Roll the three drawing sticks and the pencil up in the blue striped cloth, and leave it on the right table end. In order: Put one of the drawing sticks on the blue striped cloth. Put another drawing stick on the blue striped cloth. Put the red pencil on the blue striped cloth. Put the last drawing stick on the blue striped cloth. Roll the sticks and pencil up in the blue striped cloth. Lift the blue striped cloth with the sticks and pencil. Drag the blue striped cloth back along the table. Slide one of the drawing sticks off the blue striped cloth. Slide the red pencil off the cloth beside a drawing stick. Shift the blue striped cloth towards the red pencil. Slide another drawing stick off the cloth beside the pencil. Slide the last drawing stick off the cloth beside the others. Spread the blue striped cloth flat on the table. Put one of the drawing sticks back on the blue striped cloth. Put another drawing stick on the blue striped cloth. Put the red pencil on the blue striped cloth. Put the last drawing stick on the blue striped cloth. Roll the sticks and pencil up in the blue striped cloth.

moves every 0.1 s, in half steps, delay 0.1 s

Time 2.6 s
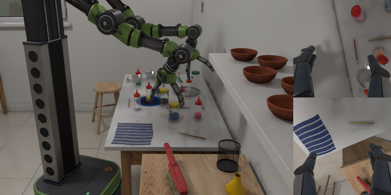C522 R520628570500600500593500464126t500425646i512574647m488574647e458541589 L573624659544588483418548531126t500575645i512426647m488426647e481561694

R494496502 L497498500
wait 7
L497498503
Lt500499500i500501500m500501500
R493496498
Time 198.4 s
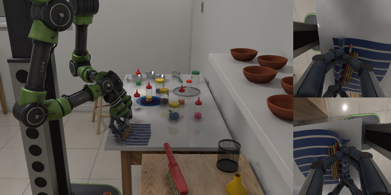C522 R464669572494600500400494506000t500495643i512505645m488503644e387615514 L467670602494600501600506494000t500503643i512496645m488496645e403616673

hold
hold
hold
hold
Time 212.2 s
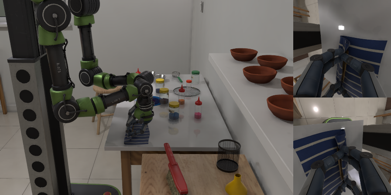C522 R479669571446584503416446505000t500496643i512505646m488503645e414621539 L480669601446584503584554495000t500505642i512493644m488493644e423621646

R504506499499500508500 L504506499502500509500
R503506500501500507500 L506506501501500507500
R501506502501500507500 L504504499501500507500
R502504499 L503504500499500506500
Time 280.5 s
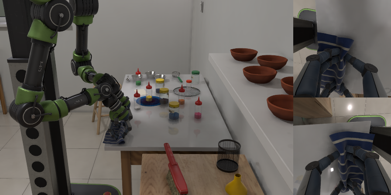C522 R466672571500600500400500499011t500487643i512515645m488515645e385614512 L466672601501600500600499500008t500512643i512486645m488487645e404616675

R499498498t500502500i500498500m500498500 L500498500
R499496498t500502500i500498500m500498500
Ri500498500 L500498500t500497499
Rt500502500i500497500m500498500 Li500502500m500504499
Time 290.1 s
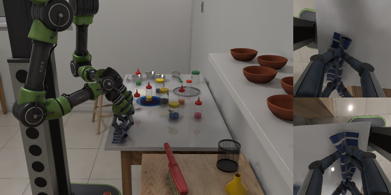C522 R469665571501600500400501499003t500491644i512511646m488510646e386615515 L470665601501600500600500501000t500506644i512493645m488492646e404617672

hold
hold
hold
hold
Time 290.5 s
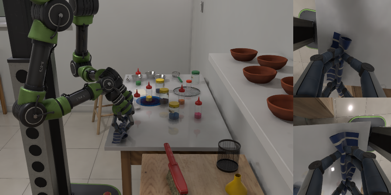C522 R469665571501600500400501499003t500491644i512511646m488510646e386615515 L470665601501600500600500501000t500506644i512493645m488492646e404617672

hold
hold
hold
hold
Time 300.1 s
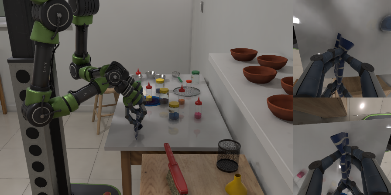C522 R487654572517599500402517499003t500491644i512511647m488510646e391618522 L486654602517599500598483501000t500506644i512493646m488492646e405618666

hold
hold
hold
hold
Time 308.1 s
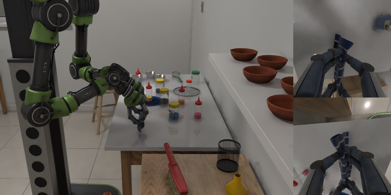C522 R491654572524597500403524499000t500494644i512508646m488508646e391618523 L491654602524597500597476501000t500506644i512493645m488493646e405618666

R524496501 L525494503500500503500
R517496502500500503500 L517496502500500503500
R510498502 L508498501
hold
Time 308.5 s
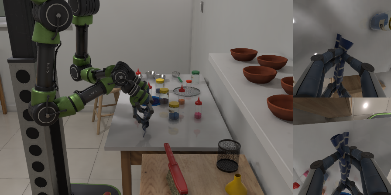C522 R496653572521598499402521499000t500494644i512508646m488508646e396619527 L496653602521598500598479501000t500506644i512493645m488493646e407619661

hold
R499498498
hold
hold
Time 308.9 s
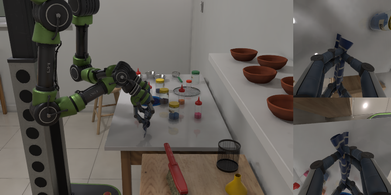C522 R496653572521598499402521499000t500494644i512508646m488508646e396619528 L497653602521598500598479501000t500506644i512493645m488493646e407620661

hold
hold
hold
hold
hold
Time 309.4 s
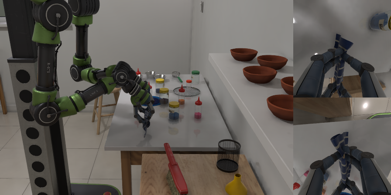C522 R496653572521598499402521499000t500494644i512508646m488508646e396619528 L497653602521598500598479501000t500506644i512493645m488493646e407620661

hold
R501506502 L498506501
R504512502 L501512502
R506516501 L504518502
R506514501 L504516502
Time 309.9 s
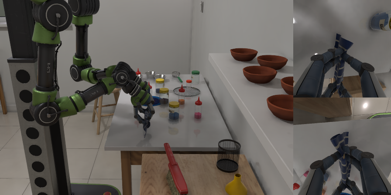C522 R497654573521598499402521499000t500494644i512508646m488508646e396619528 L497654602521598500598479501000t500506644i512493645m488493646e407620661

R503510500 L503512500
R500508500 L500508500
R498504501502500499500
R487504500 L489504499
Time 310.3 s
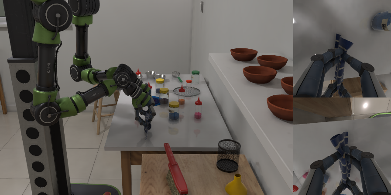C522 R498656573521598499402521499000t500494644i512508646m488508646e397620528 L498656602521598500598479501000t500506644i512493645m488493646e407620661

R434522502 L438524499
R382544501 L385546498
R372552499 L373552500
R402544497500500500500 L402544500
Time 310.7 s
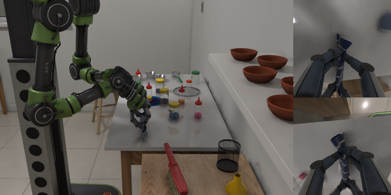C522 R489660573521598500402521499000t500494644i512508646m488508646e391617522 L489660602521598500598479501000t500506644i512493645m488493646e404618667

R443532497 L442532501
R469524497 L467524501
R484514500 L484514500
R492508499 L490508500
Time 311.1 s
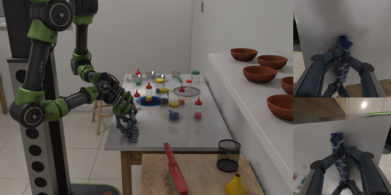C522 R475667572521598500402521499000t500494644i512508646m488508646e386614511 L475667602521598500598479501000t500506644i512493645m488493646e404615677

hold
hold
hold
hold
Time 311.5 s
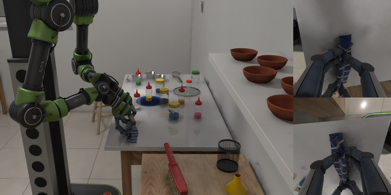C522 R474668572521598500402521499000t500494644i512508646m488508646e386613510 L474668602521598500598479501000t500506644i512493645m488493646e404615678

R500500500501500502500 L500498500
R500500500500500503500 L500498500500498503500
R500500500501500504500 L500498500501498504500
R500500500499500506500 L500500500499500506500
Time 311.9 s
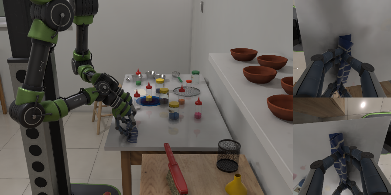C522 R474668572520598500402520499000t500494644i512508646m488508646e386613510 L474668602520598500598480501000t500506644i512493645m488493646e404615677

R500500500501500507500 L502500499501500507500
R502500499499500508500 L503500500499500508500
R502502499499500511500 L503500500500500510500
R503502500500500513500 L503502500500500513500
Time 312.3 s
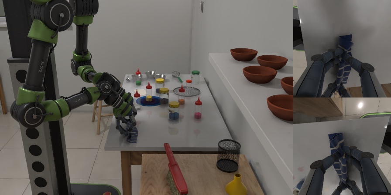C522 R474668572515599500401515499000t500494644i512508646m488508646e386614512 L475668602516599500599484501000t500506644i512493645m488493646e404616676

R504502499500500516500 L504502499500500516500
R504502499500500516500 L504504499500500516500
R504502499498500517500 L504504499501500517500
R503502500500500516500 L504502499501500517500
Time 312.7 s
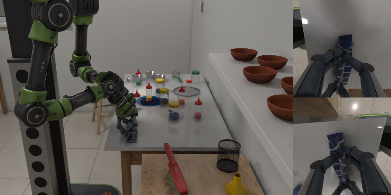C522 R475669572506600500400506499000t500494644i512508646m488508646e387615517 L475668602507600500600493501000t500506644i512493645m488493646e403617672

R504502499500500518500 L506502501500500518500
R504502499501500517500 L506502501498500517500
R508502501501500517500 L507502502498498517500
R508502501500500518500 L507502499500500516500
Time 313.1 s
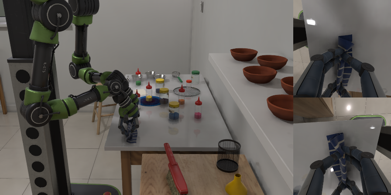C522 R476669572496600500400496499000t500494644i512507646m488508646e390617522 L476669602496600500600504501000t500506644i512493645m488493646e404618667

R508502501500500518500 L507502499501500517500
R507502499498500517500 L507502499501500517500
R507502499500500516500 L507502502501500517500t500497499i500502499m500503499
R507502499500500516500 L508500501500500518500t500496499m500504499
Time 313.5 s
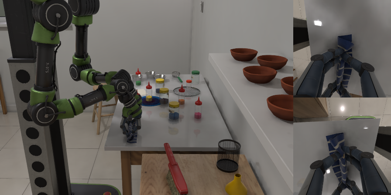C522 R477670572485599500401485499000t500494644i512507646m488508646e394619526 L477669602486599500599514501000t500506644i512493645m488493646e406619662

R506502501501500517500 L508502501500500518500
R507500499500500518500 L508502501500500516500i500503499
R507500499500500518500 L508502501500500516500t500496498m500505498
R508500501498500517500 L508500501500500516500
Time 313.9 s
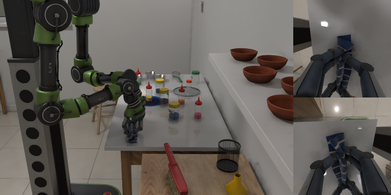C522 R478670572475597500403475499000t500494644i512507646m488508646e399620530 L478670602475597500597525501000t500506644i512493646m488493646e409620657

R507500499500500516500 L508500501500500516500
R508500501500500513500 L508500501500500516500
R507500499500500513500 L506500501500500513500
R506500501499500511500 L503500500500500510500
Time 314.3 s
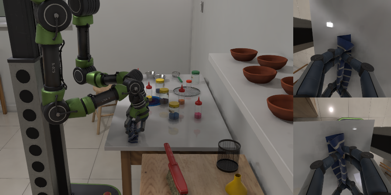C522 R480670572466594500406466499000t500494644i512507646m488508646e405621534 L480670602466594500594534501000t500506644i512493646m488493646e413621653

R504500499500500510500 L503500500499500508500
R503502500501500507500 L501500502501500507500
L503500500499500506500t500498499i500502499m500503498
R500500500500500503500 L500500500501500504500t500497499m500504498
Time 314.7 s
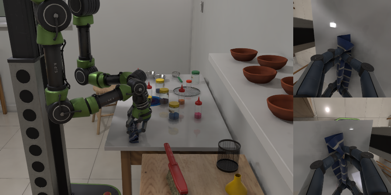C522 R480670572460592500408460499000t500494644i512507646m488508646e408621536 L481670602461592500592539501000t500506644i512493646m488493646e416621651

Lt500496499i500503499
Lt500497499i500502499m500504499
Lt500496499i500503499
Lt500495498m500505498
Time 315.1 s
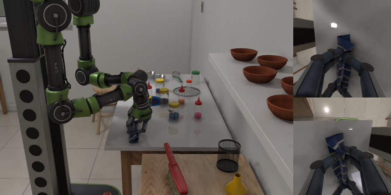C522 R481670572459591500409459499000t500494644i512507646m488508646e409621536 L481670602459591500591541501000t500506644i512493646m488492646e417621650

Li500504499
L498500501
hold
Lm500506498
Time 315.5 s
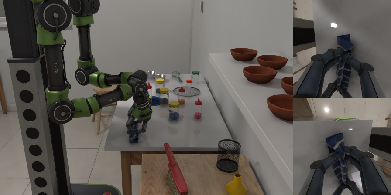C522 R481670572459591500409459499000t500494644i512507646m488508646e409621536 L481670602459591500591541501000t500506644i512493646m488492646e417621650

Li500504498
hold
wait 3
R500500500m500496499 Lm500505498
R501500502500500497500t500500499i500500499m500499499 L500498500500500497500t500499499i500501499m500502498
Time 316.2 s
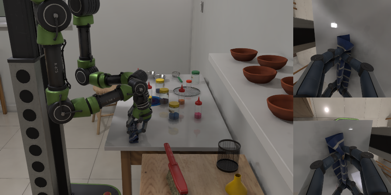C522 R481670572459591500409459499000t500494644i512507646m488508646e409621536 L481670602459591500591541501000t500506644i512493646m488493646e417621651

R503498500499500496500t500493501i500505500m500504500 L502498499501500494500t500507501i500495501m500495500
R503496500499500493500t500492502i500506501m500505501 L503500500499500493500m500496500
R506496501500500490500t500487502i500511501m500511501 L506498501500500490500t500514502i500489501m500488501
R506496501501500489500t500494501i500506501m500506501 L507498499500500487500t500506501i500495501m500495501
